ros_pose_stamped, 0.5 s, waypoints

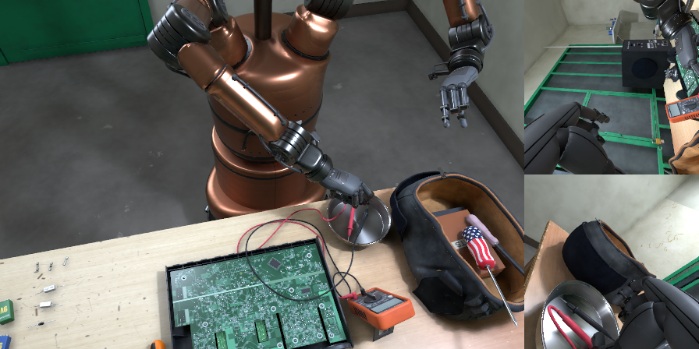R 568 82 83, 15 25 -96, 58 76 29, 27, tips 13 13 93, 13 68 95, 5 37 62, -8 33 55. L 553 266 286, 79 -7 -61, -35 77 -54, 61, tips 12 10 103, 13 -89 104, 6 -37 62, -8 -34 55. Camera 1043 -228 895, -59 12 -80, 21 98 0
right_pose: {position: {x: 0.5675, y: 0.0822, z: 0.0826}, orientation: {x: 0.314, y: 0.938, z: 0.145, w: 0.032}}
right_gripper: {position: 0.0270}
right_thumb: {thumb_x: 0.0132, thumb_y: 0.0129, thumb_z: 0.0933}
right_index: {index_x: 0.0130, index_y: 0.0682, index_z: 0.0952}
right_middle: {middle_x: 0.0055, middle_y: 0.0367, middle_z: 0.0623}
right_ring: {ring_x: -0.0083, ring_y: 0.0334, ring_z: 0.0553}
left_pose: {position: {x: 0.5530, y: 0.2663, z: 0.2856}, orientation: {x: -0.292, y: 0.848, z: -0.179, w: 0.405}}
left_gripper: {position: 0.0610}
left_thumb: {thumb_x: 0.0122, thumb_y: 0.0105, thumb_z: 0.1030}
left_index: {index_x: 0.0125, index_y: -0.0892, index_z: 0.1037}
left_middle: {middle_x: 0.0055, middle_y: -0.0371, middle_z: 0.0623}
left_ring: {ring_x: -0.0084, ring_y: -0.0335, ring_z: 0.0553}

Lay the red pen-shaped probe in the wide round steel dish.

right_pose: {position: {x: 0.5430, y: 0.0486, z: 0.1511}, orientation: {x: 0.302, y: 0.898, z: 0.309, w: 0.087}}
right_gripper: {position: 0.0604}
right_thumb: {thumb_x: 0.0132, thumb_y: -0.0101, thumb_z: 0.1033}
right_index: {index_x: 0.0131, index_y: 0.0881, index_z: 0.1041}
right_middle: {middle_x: 0.0055, middle_y: 0.0367, middle_z: 0.0624}
right_ring: {ring_x: -0.0083, ring_y: 0.0334, ring_z: 0.0554}
left_pose: {position: {x: 0.5526, y: 0.2656, z: 0.2854}, orientation: {x: -0.291, y: 0.850, z: -0.176, w: 0.402}}
left_thumb: {thumb_x: 0.0122, thumb_y: 0.0106, thumb_z: 0.1030}
left_index: {index_x: 0.0126, index_y: -0.0894, index_z: 0.1039}
left_ring: {ring_x: -0.0084, ring_y: -0.0336, ring_z: 0.0548}
